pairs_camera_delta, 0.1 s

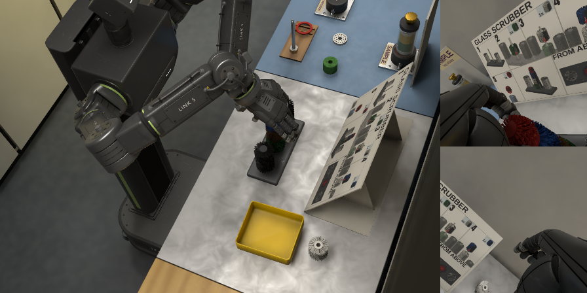R 127 -50 1340, 13 52 84, 90 30 -32, 81, tips 13 -10 103, 18 89 104, 3 90 105, -11 90 102, -24 88 86. L 146 -104 1624, 13 53 84, -97 22 2, 33, tips 14 -16 104, 19 -62 105, 6 -62 105, -9 -36 47, -18 -35 43. Base. Camera 1555, -13 -52 -84

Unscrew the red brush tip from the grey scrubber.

R: position x=-1 y=+0 z=+0 | L: position x=-2 y=+0 z=+0 rotation rx=-0.5 ry=-4.1 rz=-6.3 grip=-15 thumb thumb_x=+2 thumb_y=-31 thumb_z=-11 index index_x=-2 index_y=+18 index_z=-5 middle middle_x=+0 middle_y=+16 middle_z=-6 ring ring_x=+0 ring_y=+1 ring_z=+0 little little_x=+0 little_y=+0 little_z=+0 | base forward=+0 left=+0 turn_left=+0.0
